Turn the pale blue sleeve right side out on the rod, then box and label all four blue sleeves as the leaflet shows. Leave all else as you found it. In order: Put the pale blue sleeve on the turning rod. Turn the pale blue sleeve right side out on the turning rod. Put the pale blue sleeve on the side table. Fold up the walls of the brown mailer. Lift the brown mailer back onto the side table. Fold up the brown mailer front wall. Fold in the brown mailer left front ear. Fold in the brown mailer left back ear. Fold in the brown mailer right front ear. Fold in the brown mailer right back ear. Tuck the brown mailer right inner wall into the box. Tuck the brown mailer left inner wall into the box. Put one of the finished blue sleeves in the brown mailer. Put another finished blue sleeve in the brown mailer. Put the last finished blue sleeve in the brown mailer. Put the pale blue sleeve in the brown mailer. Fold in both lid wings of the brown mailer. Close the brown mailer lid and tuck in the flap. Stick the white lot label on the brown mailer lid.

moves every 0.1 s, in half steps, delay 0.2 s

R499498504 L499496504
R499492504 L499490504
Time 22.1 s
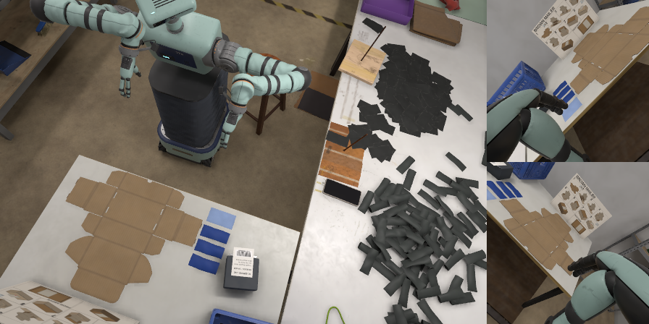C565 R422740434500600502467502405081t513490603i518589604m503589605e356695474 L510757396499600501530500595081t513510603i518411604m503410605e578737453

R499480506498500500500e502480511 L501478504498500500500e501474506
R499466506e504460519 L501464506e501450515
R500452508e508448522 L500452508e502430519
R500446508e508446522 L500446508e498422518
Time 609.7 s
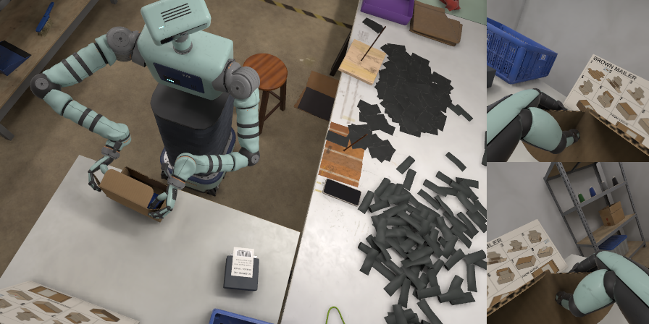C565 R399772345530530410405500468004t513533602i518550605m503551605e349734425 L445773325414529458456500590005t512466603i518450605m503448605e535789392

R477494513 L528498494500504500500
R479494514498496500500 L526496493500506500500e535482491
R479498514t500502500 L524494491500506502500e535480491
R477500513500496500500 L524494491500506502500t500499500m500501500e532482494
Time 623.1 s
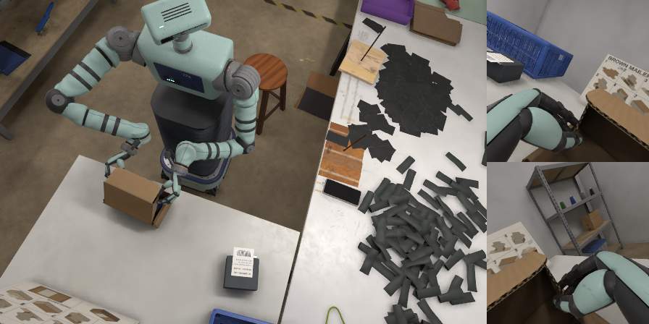C565 R407782355513528405401500486006t513529604i518550607m503547605e362742414 L449783340420528447445500584007t512471605i519449607m503453606e531801412

R502512509 L498514508
R505512507 L499516506
R505512507 L499516506
R503514505 L499514506
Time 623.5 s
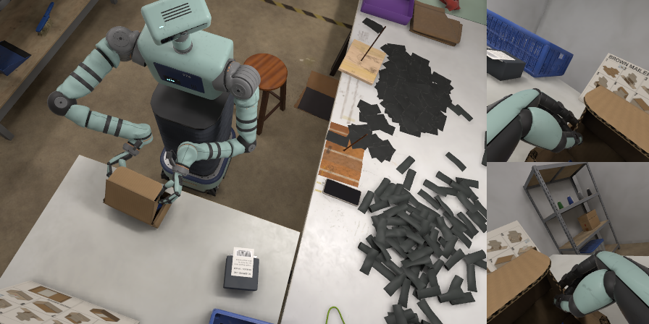C565 R407785357512529405401500487005t512530604i518549607m503547605e363743414 L449786341420528448445500584006t513470605i519449607m503454605e533801414

R503510503 L497512505
R503504503t502507498i499490496 Le497502505
L495502503
hold
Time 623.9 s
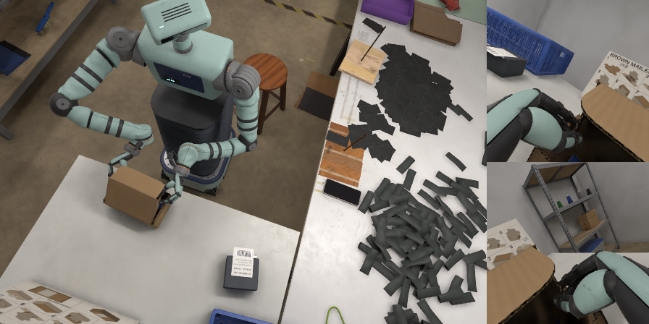C565 R407787357512529405401500487005t512530604i518549606m504546605e363745414 L449788342419528448445500584006t513470605i519449607m503454605e533802416

hold
R502498500500506500500 L500500500t501493498i499508498m500501499
R504498501500512500500t502506498i499491497m500499499 L506498499t500499500i500501500m500501500
R504498501500514500500t502505499m500499500 L511496498t500501500i500499500m500499500
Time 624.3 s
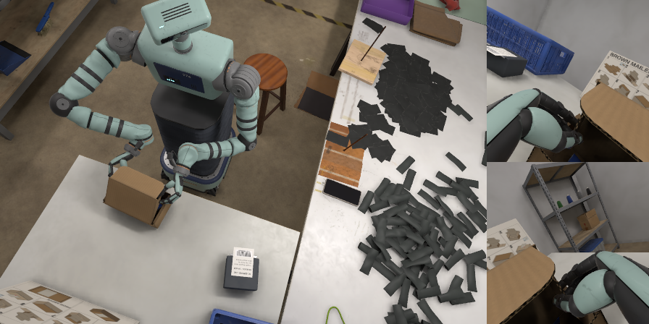C565 R407787357510529405401500489004t513530604i518548606m504546605e364745413 L450788342419528448446500584006t513470605i519449607m503454605e533802416

R504496501500514500500i499493498 L511494496
R503496503m500499500 Lt500501500i500499500m500499500
R503498503t500503499 Lt500502500i500498500m500498500
Lt500504500i500495500m500495500
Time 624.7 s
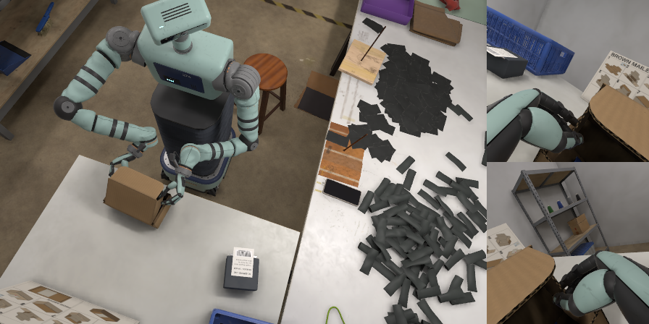C565 R407787357501529404400500498002t514531604i518547606m504545605e369743409 L451788341419528449446499584008t513471605i519448607m503453605e535801416

Li500494499m500494500
Li500495499m500495500
Li500499500m500497500
Rt499503500
